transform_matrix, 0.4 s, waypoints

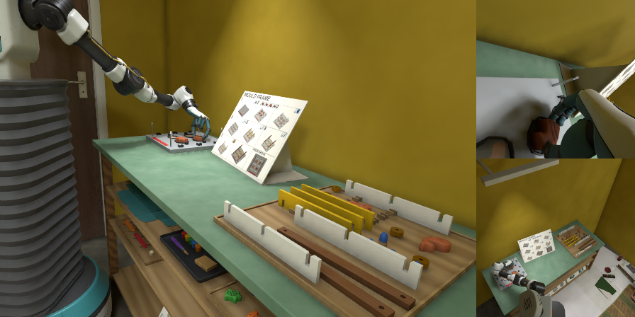R 366 -618 821, -37 6 -93, -31 -95 7, 32, tips 15 23 124, 24 68 125, 6 70 125, -10 43 56, -22 42 51. Base. Camera -1079 -813 1126, 96 1 -27, 2 -100 5
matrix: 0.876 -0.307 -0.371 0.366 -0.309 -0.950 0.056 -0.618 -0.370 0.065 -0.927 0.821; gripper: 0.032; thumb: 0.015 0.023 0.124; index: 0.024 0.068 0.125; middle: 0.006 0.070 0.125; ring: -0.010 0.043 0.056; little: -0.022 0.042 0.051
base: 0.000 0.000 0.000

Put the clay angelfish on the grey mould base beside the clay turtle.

matrix: 0.877 -0.307 -0.370 0.366 -0.307 -0.950 0.060 -0.617 -0.370 0.061 -0.927 0.820; gripper: 0.044; thumb: 0.015 0.016 0.124; index: 0.024 0.077 0.125; middle: 0.007 0.078 0.125; ring: -0.011 0.042 0.058; little: -0.021 0.041 0.053
